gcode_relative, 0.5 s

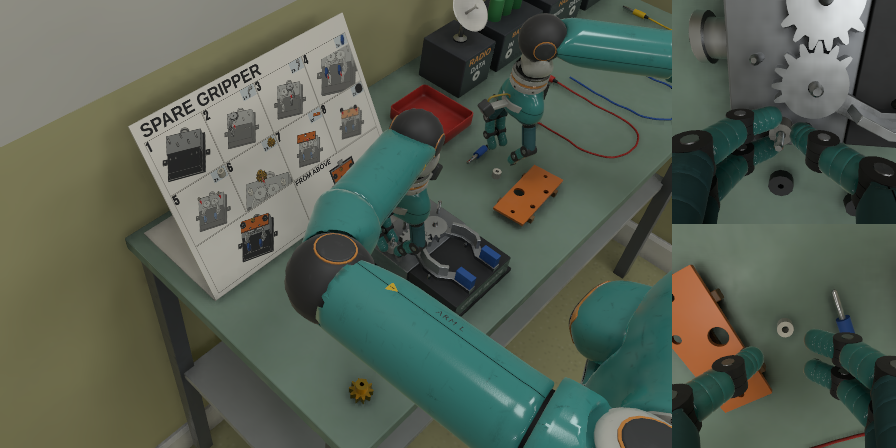R 502 -317 73, 4 -1 -100, 95 -31 4, 27, tips 0 -23 146, 12 22 147, -12 21 147. L 497 -16 62, 5 0 -100, -100 0 -5, 5, tips 0 12 146, 12 -10 147, -12 -10 147. Base. Camera 79 566 915, 45 -48 -75, -71 -71 3

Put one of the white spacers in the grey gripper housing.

T1 G91 G1 X0.0 Y0.0 Z0.0 A0.0 B0.0 C0.0 S27.0
T2 G91 G1 X-0.4 Y0.3 Z-0.4 A0.0 B0.0 C0.0 S13.6
T2 M100 (thumb) 0.0 9.8 1.8
T2 M100 (index) 0.0 -8.4 1.8
T2 M100 (middle) 0.0 -9.5 2.3
